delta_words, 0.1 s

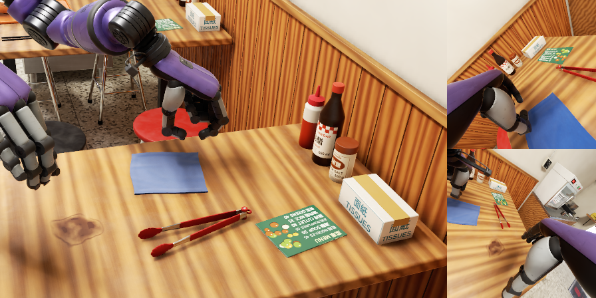R -381 640 958, 0 100 0, 91 0 -40, 168, tips 26 -18 216, 37 182 218, 7 183 219, -22 184 213, -49 181 180. L -20 761 1282, 2 100 2, -99 2 -13, 13, tips 29 -54 196, 30 -110 198, 11 -76 130, -17 -70 116, -37 -68 105. Camera 856, 4 53 85, 100 -8 0

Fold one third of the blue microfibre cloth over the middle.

R right 0 tipaway 0 L right 22 down 23 near 20 tipnear 1 ccw 1 tipright 3 open 1t500500500i500500500m500500501r500499500l500500500
